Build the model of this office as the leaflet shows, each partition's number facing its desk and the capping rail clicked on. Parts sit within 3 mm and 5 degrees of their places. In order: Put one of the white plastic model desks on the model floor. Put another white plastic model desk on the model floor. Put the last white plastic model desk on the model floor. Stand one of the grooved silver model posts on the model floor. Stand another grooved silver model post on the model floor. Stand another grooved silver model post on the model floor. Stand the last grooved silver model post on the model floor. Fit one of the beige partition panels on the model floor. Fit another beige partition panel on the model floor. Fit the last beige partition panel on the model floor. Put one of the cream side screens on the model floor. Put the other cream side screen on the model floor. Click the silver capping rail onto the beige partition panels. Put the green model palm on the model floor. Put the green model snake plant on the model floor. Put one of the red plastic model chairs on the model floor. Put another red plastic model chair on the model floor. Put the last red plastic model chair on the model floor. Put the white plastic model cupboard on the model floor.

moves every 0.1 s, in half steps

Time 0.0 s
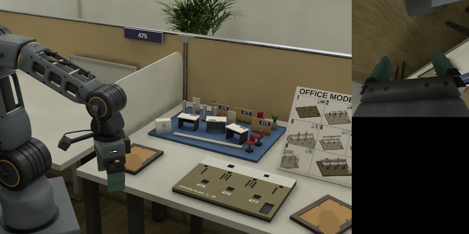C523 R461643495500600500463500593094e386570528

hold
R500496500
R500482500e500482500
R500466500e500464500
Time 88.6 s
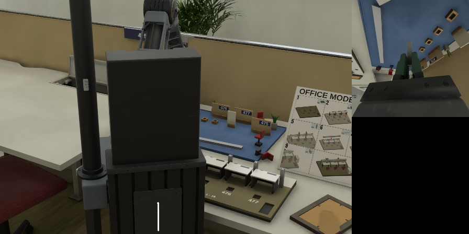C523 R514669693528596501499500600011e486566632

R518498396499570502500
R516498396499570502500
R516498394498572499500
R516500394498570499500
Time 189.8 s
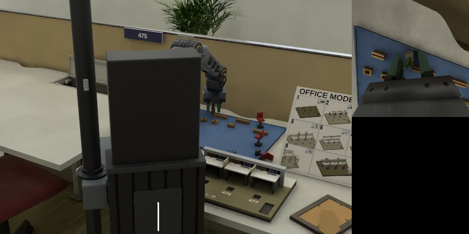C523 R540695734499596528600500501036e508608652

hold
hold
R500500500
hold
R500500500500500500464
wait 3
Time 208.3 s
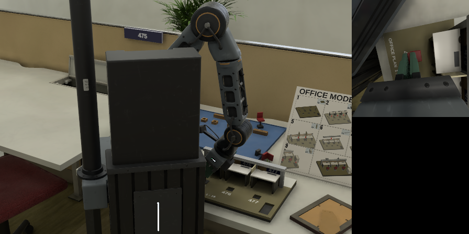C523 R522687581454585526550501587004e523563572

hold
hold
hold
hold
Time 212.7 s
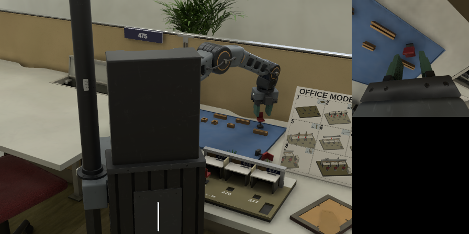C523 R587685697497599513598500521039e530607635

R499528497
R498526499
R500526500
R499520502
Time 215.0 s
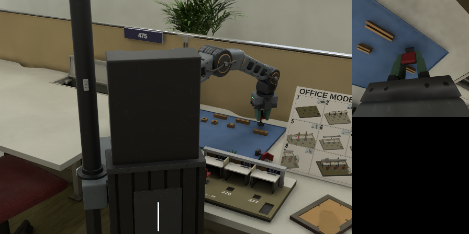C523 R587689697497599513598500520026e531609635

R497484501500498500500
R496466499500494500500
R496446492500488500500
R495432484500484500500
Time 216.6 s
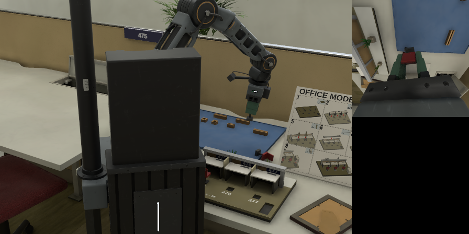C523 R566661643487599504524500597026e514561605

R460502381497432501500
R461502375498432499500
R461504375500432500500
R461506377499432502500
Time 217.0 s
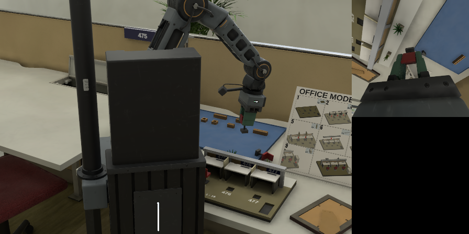C523 R558661617487599497475500597026e506554595

R460508379497434501500
R459512383498440499500
R461520394498446499500
R465530404498452499500
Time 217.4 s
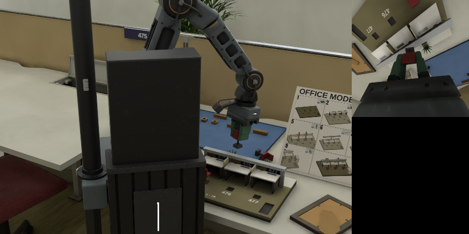C523 R549664593490599492437500577026e499551587

R471540417498458499500
R477548429498464499500
R481562443498470499500
R485572455498476499500
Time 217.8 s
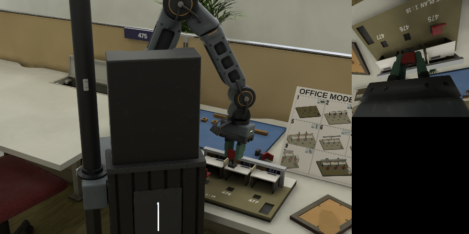C523 R544674578492599489419500558026e503552583

R491572472498482499500
R496562486500490500500
R499546496500494500500
R501530496
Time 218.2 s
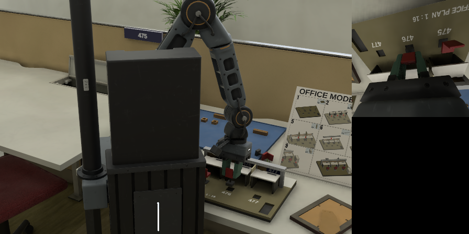C523 R543686574493599488413500550026e515558581

R501516498
hold
hold
hold
R500498500
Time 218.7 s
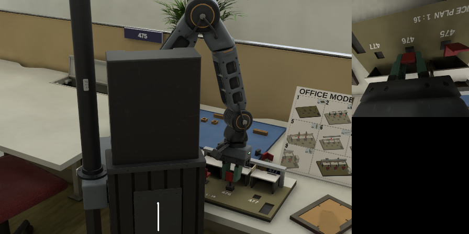C523 R543689574494599488413500550026e517559581

hold
R500500500
R502504501
R502508501
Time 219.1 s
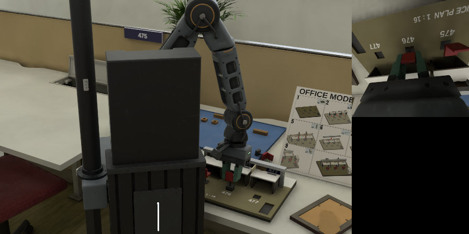C523 R543689574494599488413500550026e518559581

R503510499
R501512498
R502512501
R500508500
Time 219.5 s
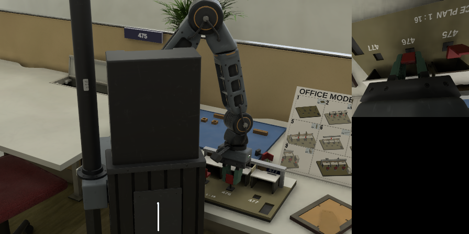C523 R543691574493599488413500550026e520561581

R500504500
hold
hold
R500500500
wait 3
R500500500500500500515
R500500500500500500514
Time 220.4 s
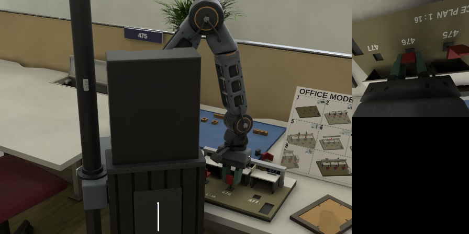C523 R543691574494599488413500550026e520561581

hold
hold
hold
hold
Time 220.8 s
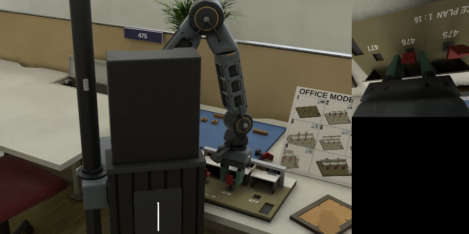C523 R543691574494599488413500550040e520561581

R500496500
R500484500
R499466502
R499448504
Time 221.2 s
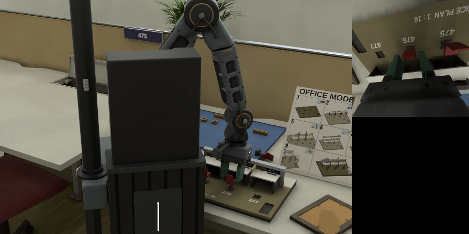C523 R543686574494599488413501550040e517559581

R501440511500498500500
R506444519499492502500
R516452535497484501500
R528462554495476503500
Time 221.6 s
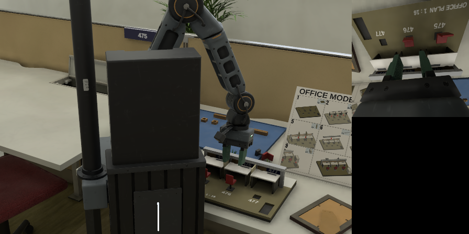C523 R545675579494599486410501543040e506553583

R538470570495466503500
R549480588495454503500
R553488600493446502500
R556490605491440501500
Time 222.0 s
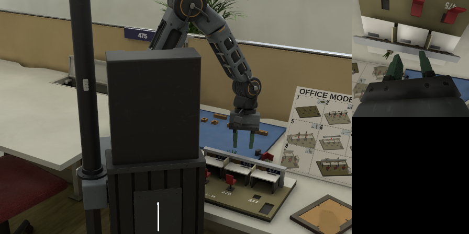C523 R555671598498598479401500510040e507554591

R558494606491436501500
R558504604492434499500
R555516601491436497500
R553528594491438495500
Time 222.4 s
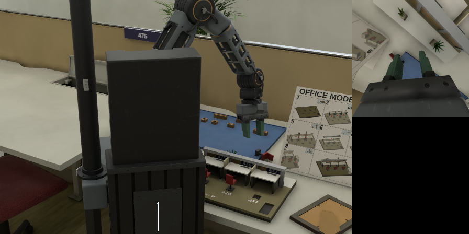C523 R567672619510596474407500464040e513559603

R546538583493442496500
R539550568495450496500
R530556550497460497500
R520556530497470497500
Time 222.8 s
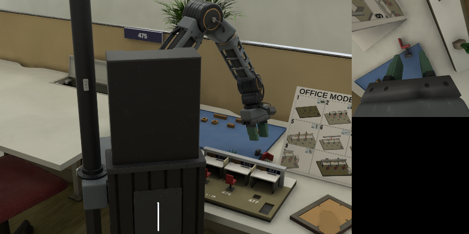C523 R574682632520595475424500435040e519568613

R511550516499480497500
R508540509501488498500
R503528503
R502514501
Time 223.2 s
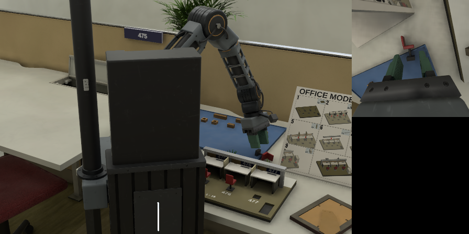C523 R575690634523594476429500430040e523574617

hold
hold
hold
R500504500497500501500
R502508501497498503500
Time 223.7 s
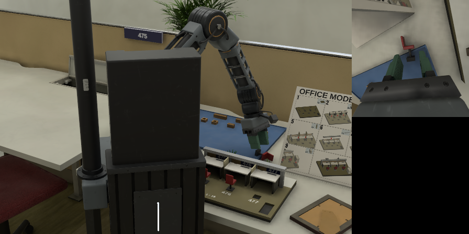C523 R575690634523594476429499430040e524574617

R501510503
R500510500
R498510499
R499512497
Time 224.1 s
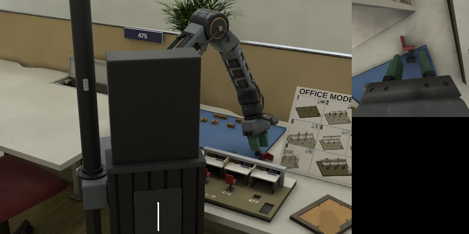C523 R576693634522594475429498429040e525576618

R501512498
R500512500
R502512501
R501512503
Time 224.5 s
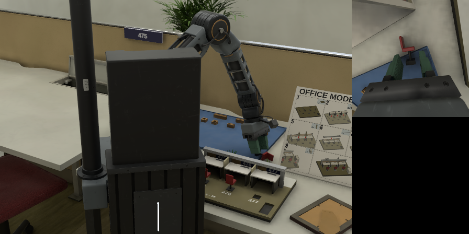C523 R576695634522594475429498429040e526578619

R502512501
R502512501
R502510501
R500504500
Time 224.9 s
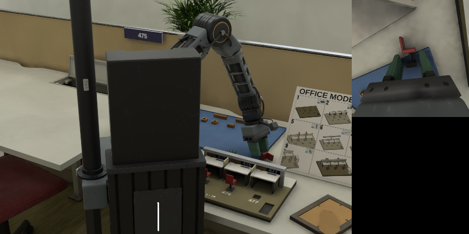C523 R576697634522594475429498429040e527579619

hold
hold
R500500500500500500460
hold
hold
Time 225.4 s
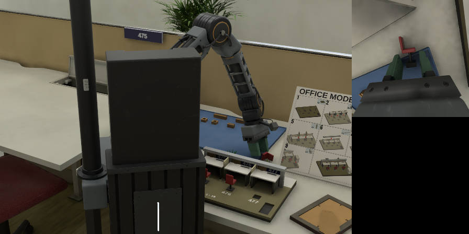C523 R576697634522594475429498429037e527579619

hold
hold
hold
hold
R500498500
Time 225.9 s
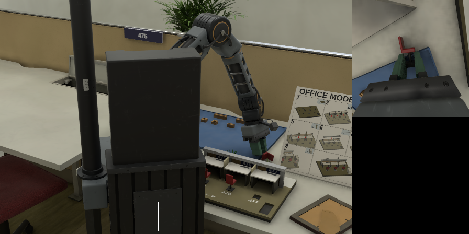C523 R576697634522594475429498429021e527579619

R500494500
R500488500
R500484500
R499488502
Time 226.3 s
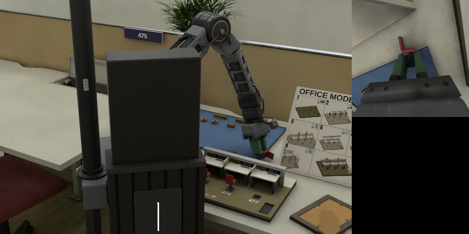C523 R576695634522594476429498429021e526578619

R499494502
hold
hold
R500498500
R500484500499504497500
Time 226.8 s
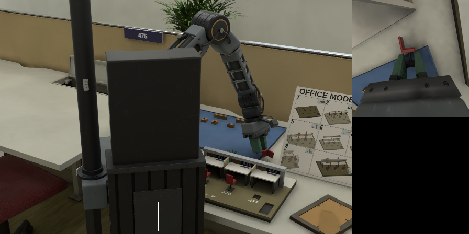C523 R576695635522594475429498429021e526578619

R497466501497508497500
R494452506496514494500
R487448515494522494500
R476460528490530492500
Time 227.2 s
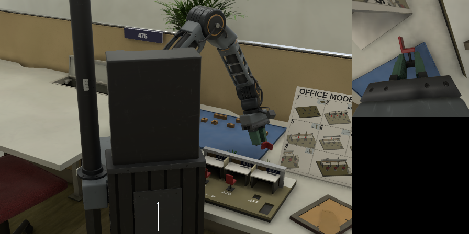C523 R575686636523593471422499437021e521573618

R466480537487534489500
R468508538487534489500
R475528532490530492500
R485546520492522497500
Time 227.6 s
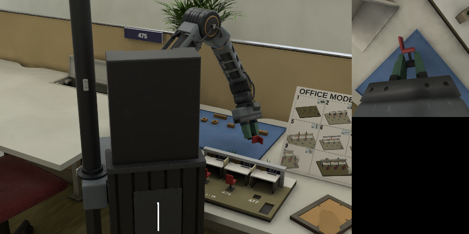C523 R568686643521588458410500457021e519577626

R490552511494514498500
R495548503
R496534499
R498518499
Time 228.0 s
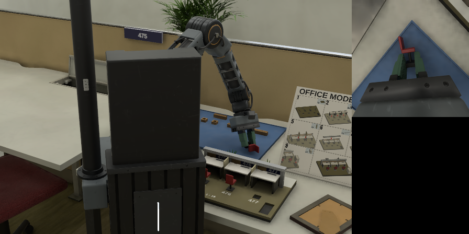C523 R567695644519587454407500463021e522585631

hold
hold
R500498500500502500500
hold
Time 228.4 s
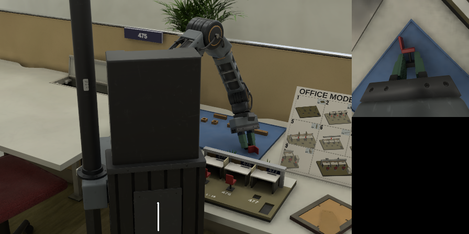C523 R567696644518587454407500463021e522585631

R500500500
hold
R500502500
R502504501
R502504501
R500504500
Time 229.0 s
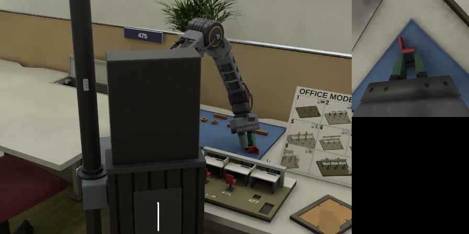C523 R567697645518587454407500464021e522586631

R498504499
R498506499
hold
R500500500
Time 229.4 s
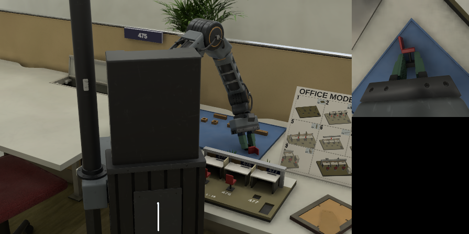C523 R567697645519587453407500463021e522586631

hold
hold
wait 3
R500500500500500500518
hold
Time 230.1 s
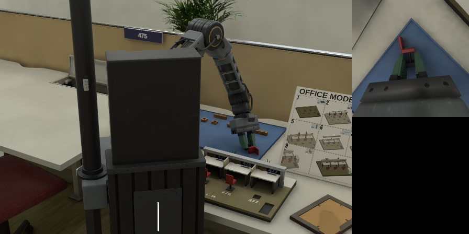C523 R567697645518587454407500463021e522586631

hold
hold
hold
hold
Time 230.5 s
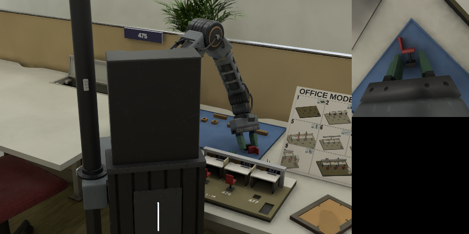C523 R567697645518587454407500463039e522586631

R500494500
R500480500
R500464500
R497452501504500501500
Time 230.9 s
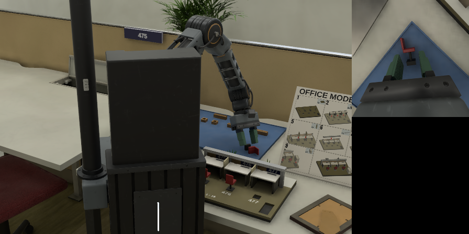C523 R567692645518587454407500463039e521583630

R490454499509500511500
R475470492515500526500
R463486485521500537500
R458496482527502540500
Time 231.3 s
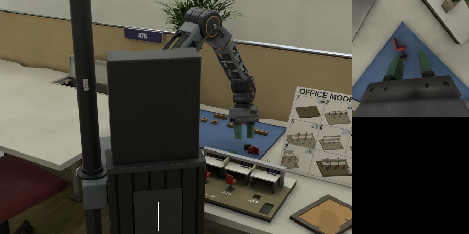C523 R561686643501594465408487463039e520576624

R464498482532504538500
R472498484535506535500
R483498488537506529500
R492498493541506522500
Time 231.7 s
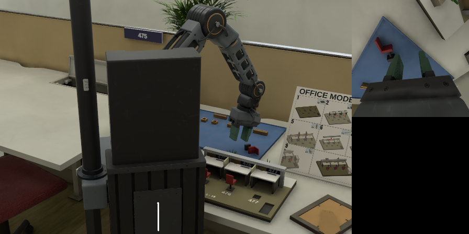C523 R556686640478597490411475461039e522572616

R503496497543508516500
R513494500543508510500
R527496503544508502500
R538498500544510496500
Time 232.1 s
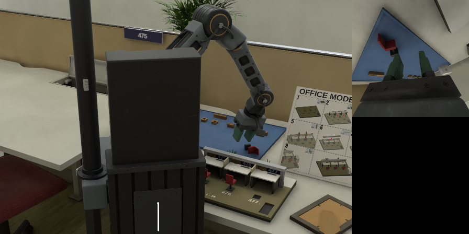C523 R560685640473594522410484459039e526571608

R544502500540512492500
R545504504537510489500
R536510506529506489500
R520516504517504493500
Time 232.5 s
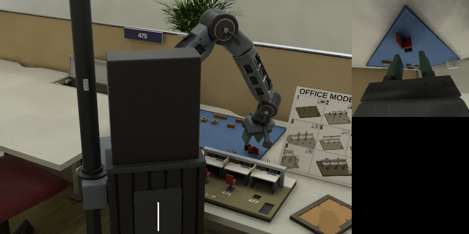C523 R568687641481587545407499463039e531573602

R508516503
R501510503
hold
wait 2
R500502500
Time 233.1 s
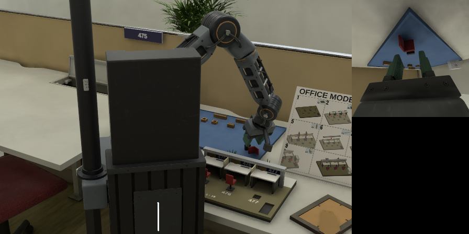C523 R568688641482587546407500464039e532575602

R502506501498500499500
R504510501
R501510503498500499500
R500510500
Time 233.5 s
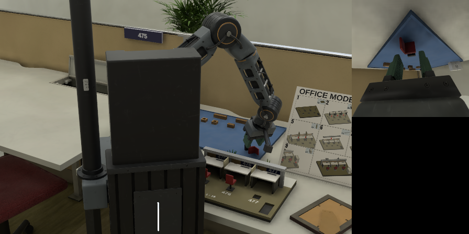C523 R569690641482587545407500464039e533576603

R500510500
R500512500
R500512500
R500510500
